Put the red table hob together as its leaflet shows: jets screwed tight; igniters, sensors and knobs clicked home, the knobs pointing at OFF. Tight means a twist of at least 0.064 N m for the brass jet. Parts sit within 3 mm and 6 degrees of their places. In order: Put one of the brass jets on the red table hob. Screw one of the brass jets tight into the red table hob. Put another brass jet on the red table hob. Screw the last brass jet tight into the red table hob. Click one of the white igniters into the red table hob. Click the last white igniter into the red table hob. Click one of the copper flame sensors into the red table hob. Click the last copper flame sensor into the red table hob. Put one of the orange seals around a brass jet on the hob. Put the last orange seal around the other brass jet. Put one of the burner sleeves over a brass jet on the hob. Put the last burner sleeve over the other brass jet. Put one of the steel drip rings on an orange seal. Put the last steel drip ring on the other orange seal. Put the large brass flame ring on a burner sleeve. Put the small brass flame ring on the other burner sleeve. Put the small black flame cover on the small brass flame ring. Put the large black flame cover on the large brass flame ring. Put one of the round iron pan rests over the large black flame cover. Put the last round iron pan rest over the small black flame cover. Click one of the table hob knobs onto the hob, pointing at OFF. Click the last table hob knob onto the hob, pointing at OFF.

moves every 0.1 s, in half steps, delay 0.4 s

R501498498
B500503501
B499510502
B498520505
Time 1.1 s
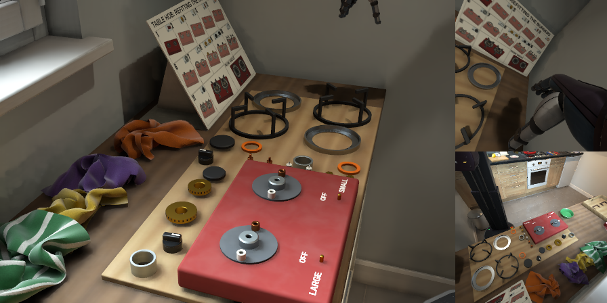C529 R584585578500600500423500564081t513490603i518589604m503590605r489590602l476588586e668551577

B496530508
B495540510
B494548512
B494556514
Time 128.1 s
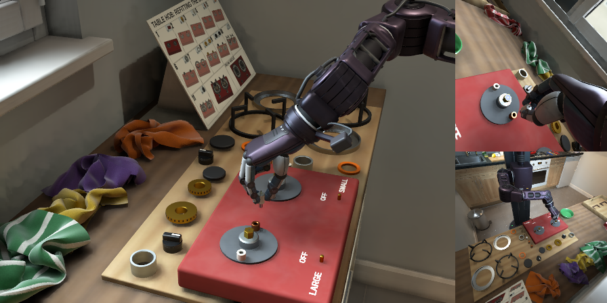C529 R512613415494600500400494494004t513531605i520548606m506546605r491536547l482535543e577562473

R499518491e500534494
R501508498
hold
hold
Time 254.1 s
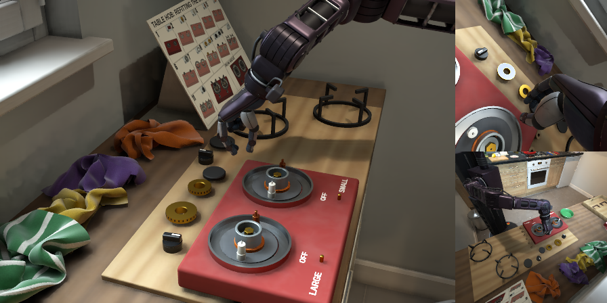C529 R506613455517598500405517524015t513526604i520553606m505554605r492534555l482532550e566554500

B528549457
B523541464
B517530473
B510517484
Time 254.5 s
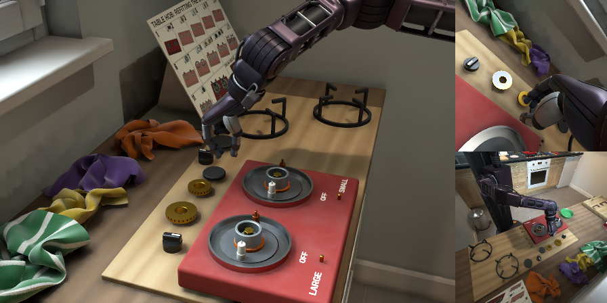C529 R498613452517598498409517537015t513526604i520553606m505554605r492534555l482532550e564554490

hold
hold
hold
hold
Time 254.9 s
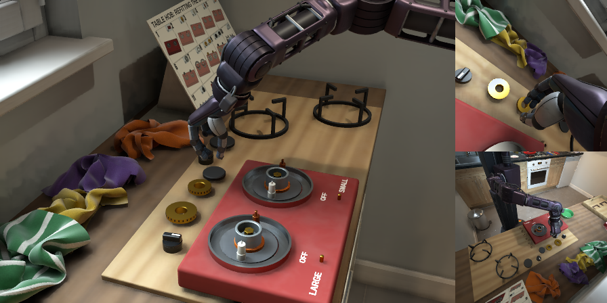C529 R493613451517598497413517546015t513526604i520553606m505554605r492534555l482532550e562554482

hold
hold
hold
hold
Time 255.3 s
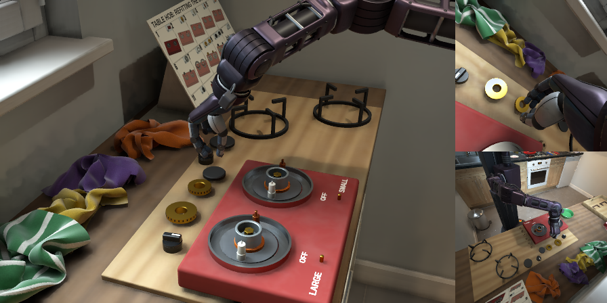C529 R493613452517599496413517546015t513526604i520553606m505554605r492534555l482532550e562553481

R497494495499498502500
R492494491499494502500t500494500i500506500m500505500
R486508485501484504500t500482500i500518500m500517500
R481526481499474508500t500472500i500527500m500524500
R477540480501466511500i500523500m500523500
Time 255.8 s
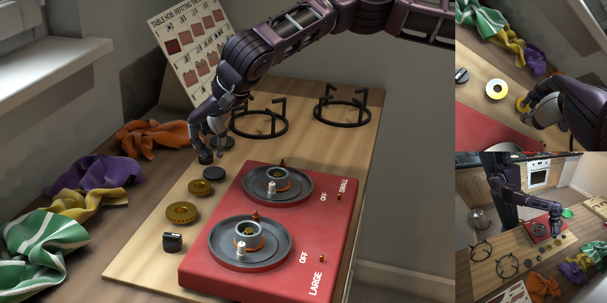C529 R493613452517598497413517546015t513526604i520553606m505554605r492534555l482532550e562554481

R476542482500464513500i500513499
R476544482498464512500
R474544483498464514500
R471546480498464514500t500499500
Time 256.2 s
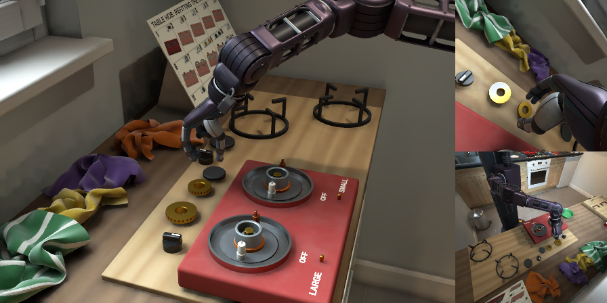C529 R490615450514599498408514537045t512511605i520569606m506568606r492534555l482532550e561556480

R469548480500466513500
R474546481499474508500
R483538486500484506500
R492522491499492504500
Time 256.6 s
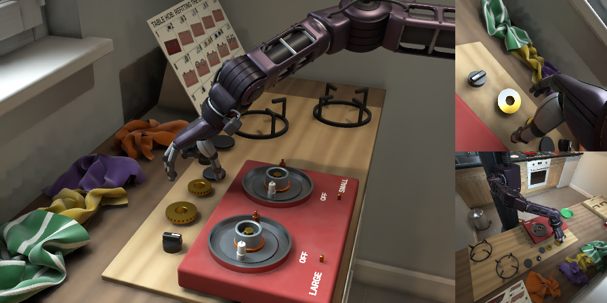C529 R485624447507600500401507514072t512497604i520582605m506582606r492534555l482532550e560563480

hold
hold
hold
R503506499
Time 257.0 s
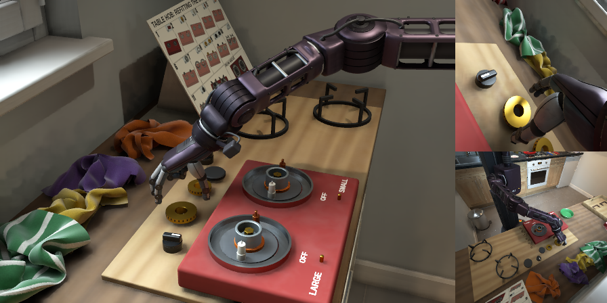C529 R479633443501600500400501495073t512496604i520582605m506582606r492534555l482532550e560571476

R501514496
R501520496
R501520496
R503516499
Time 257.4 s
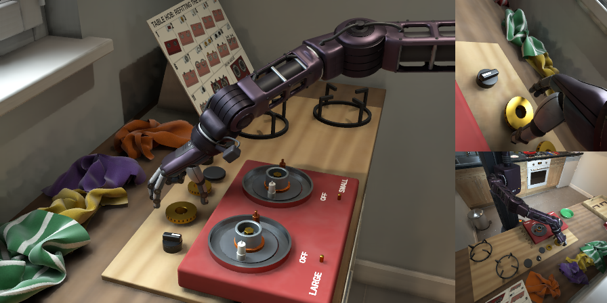C529 R479634443500600500400500494073t512496604i520582605m506582606r492534555l482532550e559572476

R503512499
R503506499
R503504499
hold
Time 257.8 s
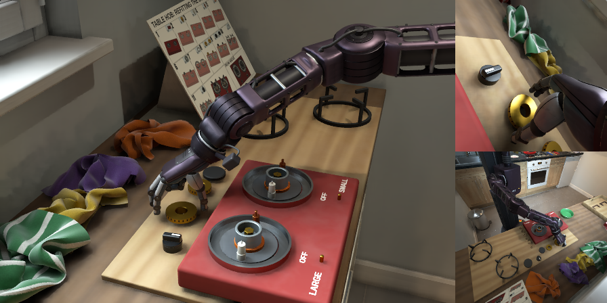C529 R478638443500600500400500494073t512496604i520582605m506582606r492534555l482532550e559574475

hold
Rt500505500i500495500m500496500
hold
Rt500505500i500495500m500496500
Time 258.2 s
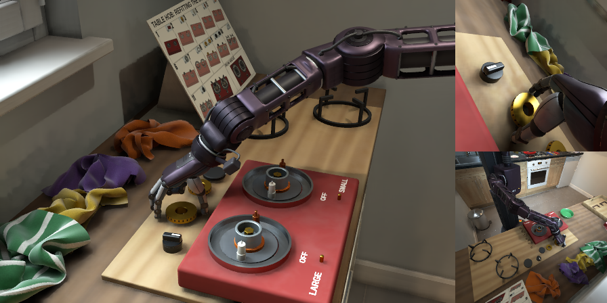C529 R479640443500600500400500494073t512496604i520582605m506582606r492534555l482532550e560576474

Rt500505500i500495500m500496500
Rt500505500i500495500m500495500
Rt500505500i500495500
Rt500504500i500495500m500495500
Rt500499500i500495500m500495500
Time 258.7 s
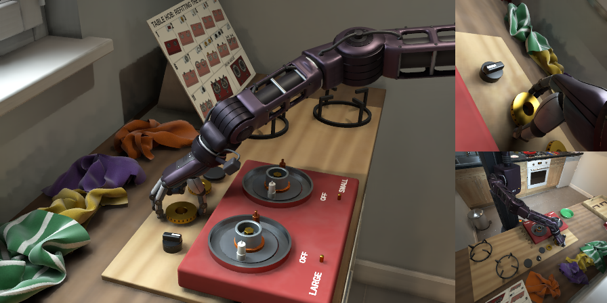C529 R479640443500600500400500494063t513502605i520577605m505578606r492534555l482532550e560576474

Rt500499500i501500500m500495500
Ri500501500m500495500
Rt500502500i500499500m500499499
Rt500511500i499495500m500496499r500500499l500500499
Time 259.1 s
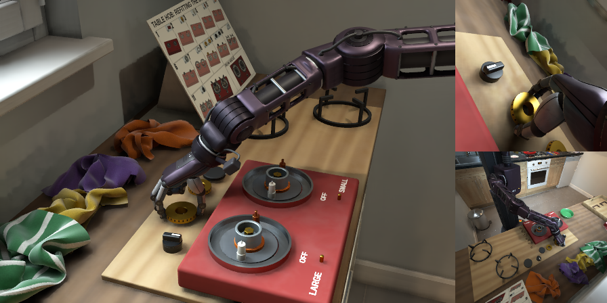C529 R479640443500600500400500494054t513505605i520572605m505572606r492534555l482532550e560576474

Rt501519499i499490500m500493498r500500497l501500498
Rt501523498i499489499m500490498
Rl501501498
Rt501522497i499488499m500488498r500500498l501500498
R501498498r500500498
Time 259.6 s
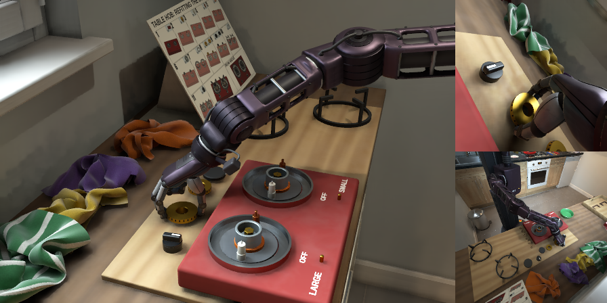C529 R479640443500600500400500494053t513504604i520571605m505570605r492534555l482532550e560576474

Ri499489499r500500498l500500498
R504488495r500500498l500500498e498486499
R507472492
R514452481r500500498l500500498
R526436471
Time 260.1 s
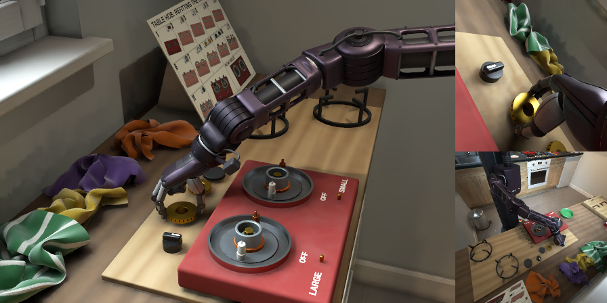C529 R479640443500600500400500494051t513506605i520569605m505569605r492533552l483533547e560576474

R541430456
R553434446
R563442434r500501499l500501499e503446503
R566448425e502446488
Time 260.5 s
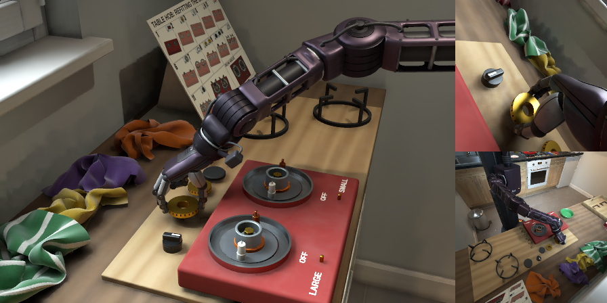C529 R480634441500600500400500494051t513506604i520569605m505569605r492533549l482533544e559572475

R570454419
R572460418
R571472424r500501499l500501500
R563490434
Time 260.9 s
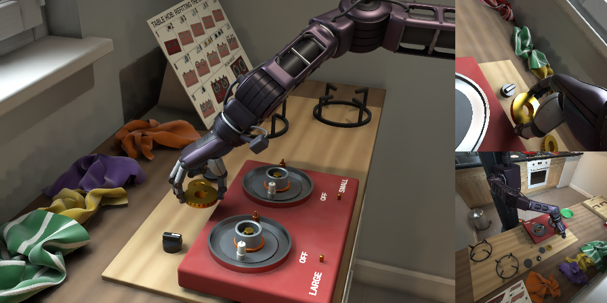C529 R490622430500600500400500494050t513506604i520569605m505569605r492534548l482533543e560561478

R548506448
R531514464
R516514482r499501500
R507506492
